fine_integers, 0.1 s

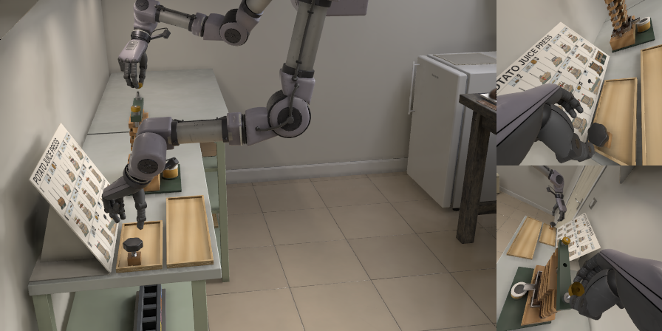R 545 -404 316, 0 1 -100, 39 92 1, 20, tips 15 32 123, 22 68 125, 5 66 125, -12 43 56, -28 40 50. L 482 212 127, 0 0 -100, -79 61 0, 54, tips 15 -12 124, 24 -81 125, 5 -81 125, -11 -40 66, -27 -38 59. Base. Camera 205 1438 757, -1 -93 -37, -100 2 -2
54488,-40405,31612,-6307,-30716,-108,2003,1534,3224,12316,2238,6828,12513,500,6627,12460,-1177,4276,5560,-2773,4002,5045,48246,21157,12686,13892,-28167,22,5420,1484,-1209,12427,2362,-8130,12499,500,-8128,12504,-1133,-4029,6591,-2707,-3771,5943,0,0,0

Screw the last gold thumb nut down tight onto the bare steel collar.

54593,-40523,31575,-6342,-30737,14,538,1896,5822,11218,2138,5221,12013,500,5336,11947,-1162,4252,5584,-2751,4010,5039,48243,21186,12657,13883,-28156,29,5413,1490,-1189,12426,2386,-8132,12497,500,-8050,12500,-1159,-4094,6512,-2724,-3767,5892,6,-1,1
